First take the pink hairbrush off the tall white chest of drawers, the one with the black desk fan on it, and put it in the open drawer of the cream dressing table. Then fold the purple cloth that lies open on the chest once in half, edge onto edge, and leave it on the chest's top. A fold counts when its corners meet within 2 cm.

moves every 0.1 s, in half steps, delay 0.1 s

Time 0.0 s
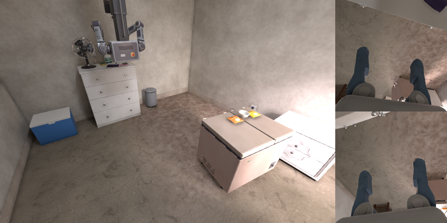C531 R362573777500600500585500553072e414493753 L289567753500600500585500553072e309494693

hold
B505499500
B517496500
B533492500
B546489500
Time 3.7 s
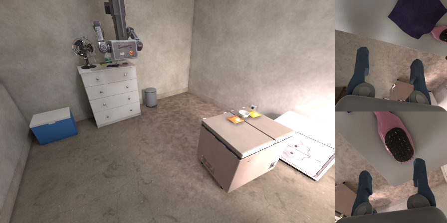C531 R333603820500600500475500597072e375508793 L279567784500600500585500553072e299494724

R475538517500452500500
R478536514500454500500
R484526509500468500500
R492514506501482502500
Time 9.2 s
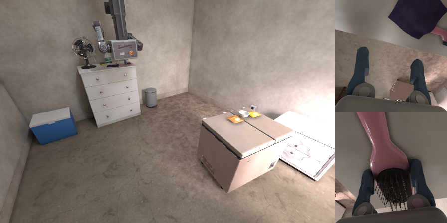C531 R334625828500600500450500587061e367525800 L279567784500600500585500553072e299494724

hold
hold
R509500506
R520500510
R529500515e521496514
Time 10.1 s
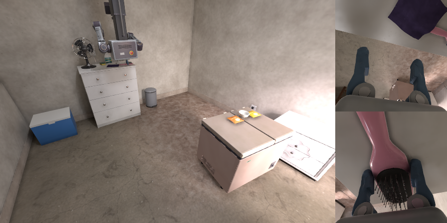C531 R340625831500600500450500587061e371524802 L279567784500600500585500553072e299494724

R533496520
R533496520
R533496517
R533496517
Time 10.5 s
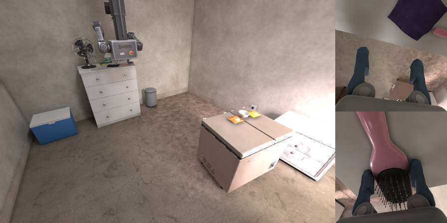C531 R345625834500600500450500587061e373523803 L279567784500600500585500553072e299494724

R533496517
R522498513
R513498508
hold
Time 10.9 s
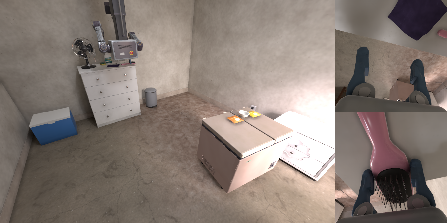C531 R350624837500600500450500587061e376522805 L279567784500600500585500553072e299494724

hold
hold
R499480498500504500500
R499462496500508500500
R500444490500514500500
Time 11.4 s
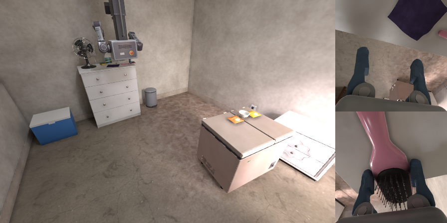C531 R350623837500600500451500587061e376522805 L279567784500600500585500553072e299494724

R502438486500518500500
R501440479500522500500
R502442473500524500500
R501446469500526500500
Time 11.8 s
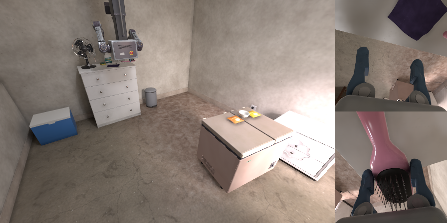C531 R350614834500600501460499592061e379514801 L279567784500600500585500553072e299494724

R502450463499528498500
R500452457497532500500
R498454451497534500500
R497456447498538501500
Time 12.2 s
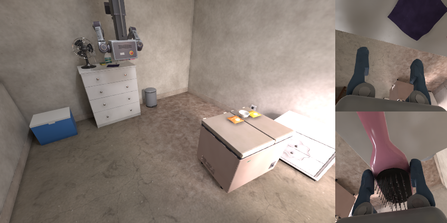C531 R350605828500600500475499597061e382507797 L279567784500600500585500553072e299494724

R497460447500538500500
R498472461500528500500
hold
hold
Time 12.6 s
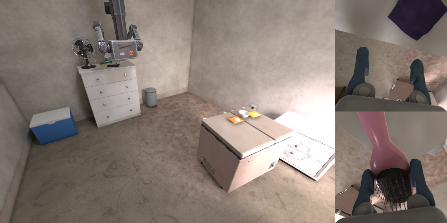C531 R350599820500600501494499600061e386502792 L279567784500600500585500553072e299494724

hold
hold
B499500500
B494500500
B484500500
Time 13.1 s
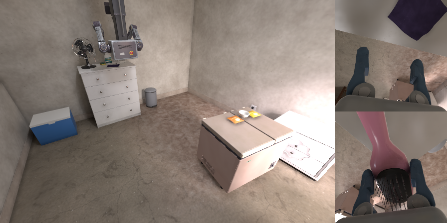C531 R350599820500600500495500600061e387501792 L279567784500600500585500553072e299494723

B472500499
B460499499
R502502496500502500500 B451499499
B443499499
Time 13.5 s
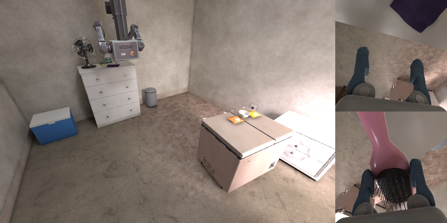C531 R357599810500600500495500600061e392501783 L286567774500600500585500553072e304494715

R500500497 B436499499
B432499499
B430499499
B431499499
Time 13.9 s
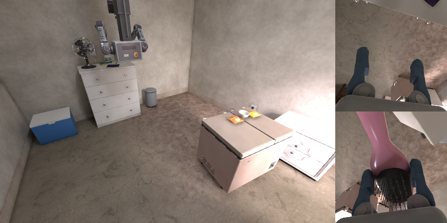C531 R372599787500600500497500600061e406501762 L301567751500600500585500553072e318494694

B433498499
B437498499
B443499499
B451500499
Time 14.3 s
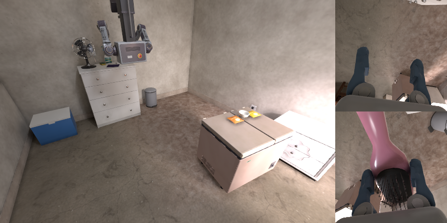C531 R387599764500600500497500600061e422501738 L316567729500600500585500553072e333494671

B461500499
B472499500
B483499500
B493500501
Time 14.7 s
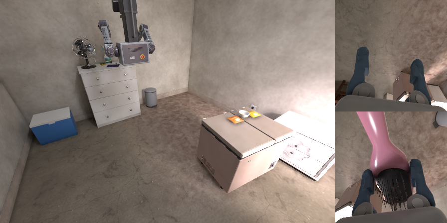C531 R396599751500600500497500600061e431501724 L324567716500600500585500552072e343494657

B495503506
B491506516
B483509526
B476512535
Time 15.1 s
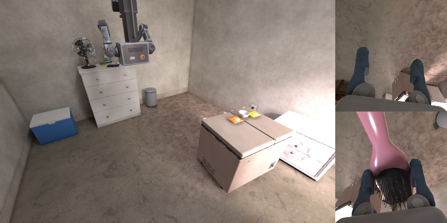C531 R393599748500600500494500600061e431501721 L322567711500600500584500555072e343494652

B469515544
B464517552
B459519560
B454521566
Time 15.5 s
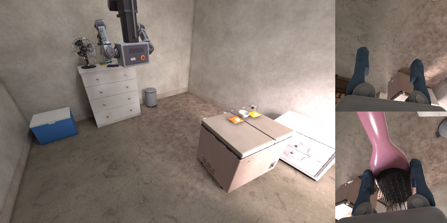C531 R382599731500600500481500598061e423501710 L317567684500600500576500565072e345494631

B450523572
B447524577
B444525581
B442526584
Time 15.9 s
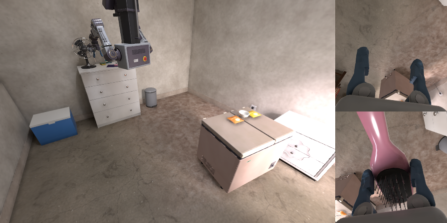C531 R369599700500600500461500592061e414501690 L315567642500600500560500580072e353494597

B441527586
B441526587
B441526586
B442526584
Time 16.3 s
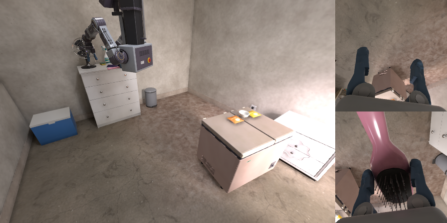C531 R362599662500600500440500580061e408501663 L324567592500600500539500592072e372494558

B444525581
B446524578
B450523573
B454522567
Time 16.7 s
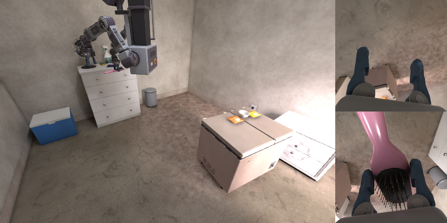C531 R364599626500600500423500564061e409501638 L343567549500600500517500599072e398494527

B459519561
B464517553
B470515545
B476512536
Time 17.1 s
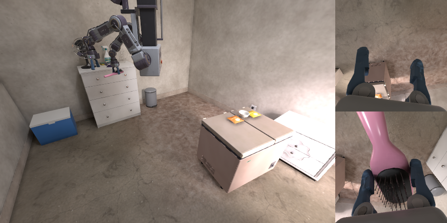C531 R371599601500600500413500550061e414501618 L364567522500600500500500600072e423494508

B482509527
B488506517
B495503508
B499504506
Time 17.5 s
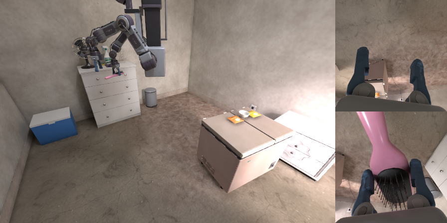C531 R375599591500600500410500544061e417501610 L373567511500600500493500600072e435494500

B500509512
B499517522
B499525532
B498533541
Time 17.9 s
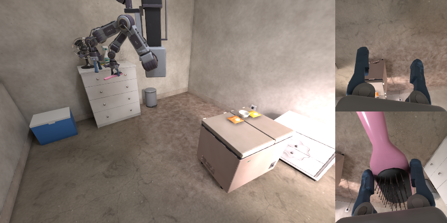C531 R374599582500600500408500540061e416501605 L376567503500600500489500599072e438494496

B497539549
B496545557
B496550565
B495555571
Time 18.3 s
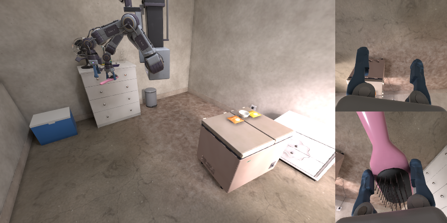C531 R374599551500600500403500526061e412501581 L387567473500600500474500597072e449494476

B495559576
B494562580
B494564583
B493566585
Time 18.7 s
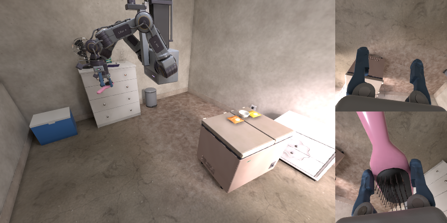C531 R382599505500600500400500504061e413501544 L412567431500600500454500589072e471494450

B493566586
B493566586
B493565584
B494563581
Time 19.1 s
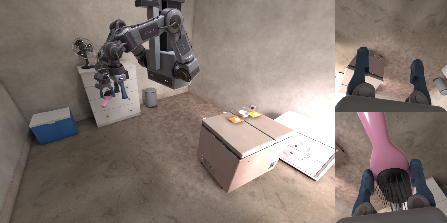C531 R403599458500600500402500480061e423501503 L450567394500600500434500575072e502494425

B494560578
B495556573
B496552567
B497547561
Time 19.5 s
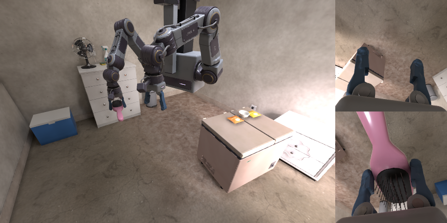C531 R431599421500600500409500459061e441501469 L491567369500600500419500559072e536494411

B497541553
B497534545
B498528536
B499521526
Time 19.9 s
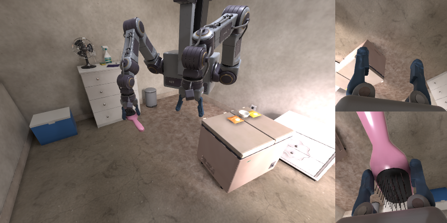C531 R454599400500600500416500446061e458501448 L521567357500600500411500546072e561494405

B500513516
B501505508
B503503506
B508505512
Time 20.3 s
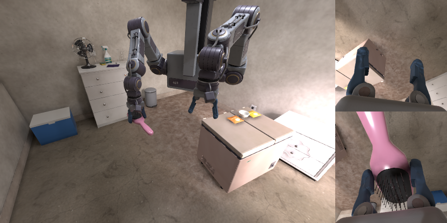C531 R461599395500600500418500442061e465501441 L530567355500600500409500542072e570494404

B515510523
B522514533
B527519542
B532522550
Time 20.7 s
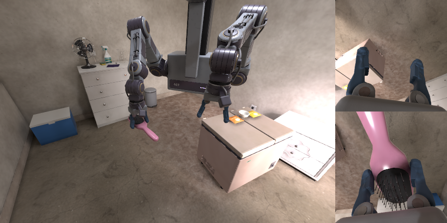C531 R467599382500600500423500437061e467501431 L538567347500600500407500536072e574494400

R502500499 B537526559
B541529566
B545533571
B548535576
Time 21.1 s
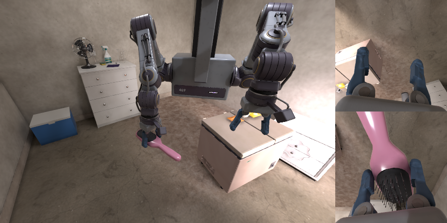C531 R486599352500600500435500424061e477501402 L562567330500600500402500519072e587494389

B550537581
B552538584
B553539585
B553540586
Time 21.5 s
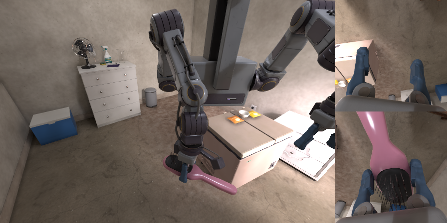C531 R519599317500600500454500411061e498501365 L599567313500600500400500496072e609494377

B553540586
B552539584
B551537581
B548535578
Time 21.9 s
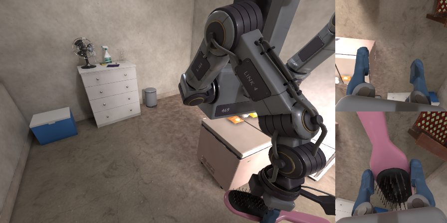C531 R562599291500600500477500403061e530501331 L640567306500600500404500472072e635494370

B545533573
B541530567
B538527560
B533523552
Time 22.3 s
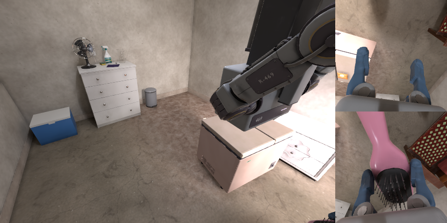C531 R602599277500600500497500400061e564501310 L675567308500600500412500453072e658494370

B528519544
B522515535
B516511525
B510506515
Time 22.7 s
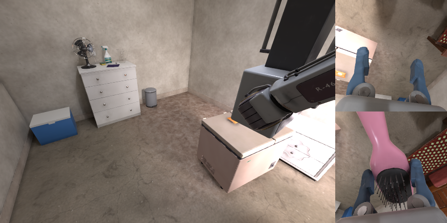C531 R626599273500600500509500400061e587501300 L696567313500600500418500443072e672494372

hold
hold
hold
hold
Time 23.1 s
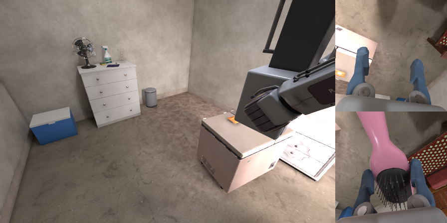C531 R629599273500600500511500401061e591501298 L698567313500600500419500441072e674494372

hold
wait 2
B502500500
B507500500
B515499499
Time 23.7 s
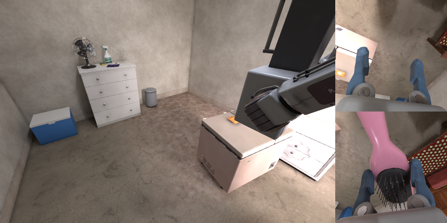C531 R629599273500600500511500401061e591501298 L698567313500600500419500441072e674494372

B523498499
B530498498
B537498498
B544498497
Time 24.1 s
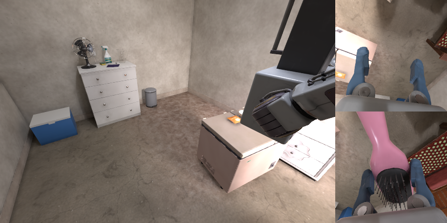C531 R633599265500600500510500401061e595501291 L702567306500600500419500442072e679494365

B550497497
B556497497
B560496497
B565496497
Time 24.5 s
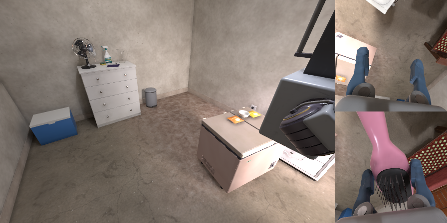C531 R643599249500600500509500400061e606501275 L712567288500600500418500442072e690494347

B569496496
B572496496
B574496496
B575495496
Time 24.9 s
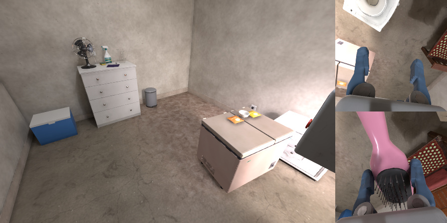C531 R657599224500600500508500400061e620501251 L727567264500600500418500443072e704494323

B576495496
B576495496
B575496496
B573496496
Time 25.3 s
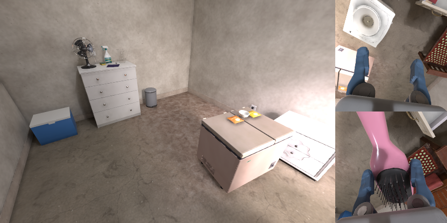C531 R672599197500600500507500400061e635501224 L742567236500600500417500444072e720494295

B571496496
B568496496
B564496496
B559496497
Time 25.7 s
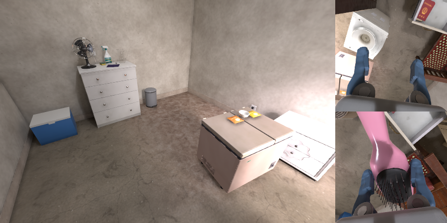C531 R686599172500600500506500400061e649501199 L757567209500600500417500445072e735494269

B554497497
B548497497
B542498497
B535498498
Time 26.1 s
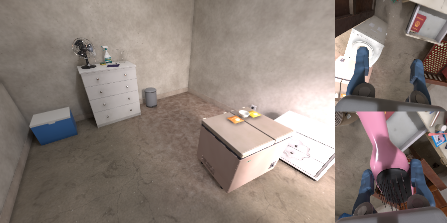C531 R697599152500600500505500400061e660501180 L767567189500600500416500446072e747494249

B528498499
B520499499
B513499499
hold
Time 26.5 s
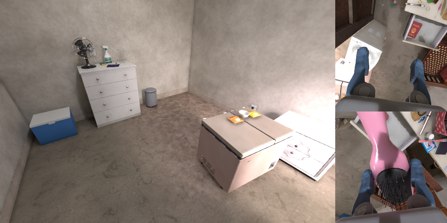C531 R702599141500600500505500400061e665501169 L773567177500600500416500446072e753494238

hold
hold
hold
hold
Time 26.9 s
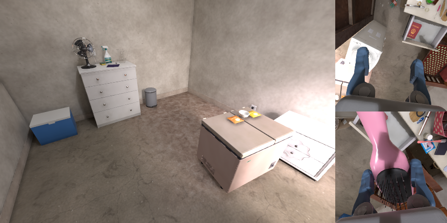C531 R702599140500600500505500400061e666501168 L773567176500600500416500446072e753494237

hold
hold
R500502500 L500502500
R500508500e500508500 L500508500e500508500
R500518500e500518500 L500518500e500518500
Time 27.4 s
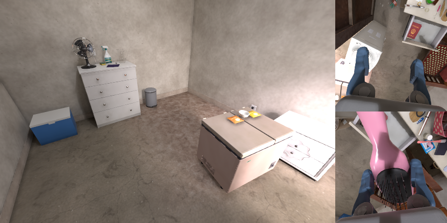C531 R703599140500600500505500400061e666501168 L773567176500600500416500446072e753494237

R500530500e498530501 L500530500e500532500
R500540500e498542501 L500542500e500544500
R500552500e500552500 L500554500e500552500
R500562500e503558498 L500564500e502558499
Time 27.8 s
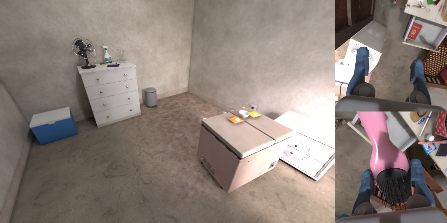C531 R703604140500600500505500400061e666505168 L773572176500600500416500446072e753498237

R500566500e505562496 L500566500e502558496
R500566500e504560495 L500566500e503558498
R500558500e502556499 L500558500e500556500
R500554500e500556500 L500556500e500556500
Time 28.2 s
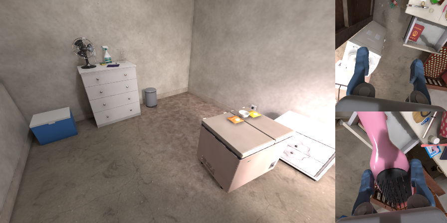C531 R703615140500600500505500400061e667515167 L773583176500600500416500446072e754507236

R500554500e498556501 L500554500e498556501
R500556500e500556500 L500556500e500558500
R500558500e500558500 L500558500e500558500
R500556500e500556500 L500556500e500558500
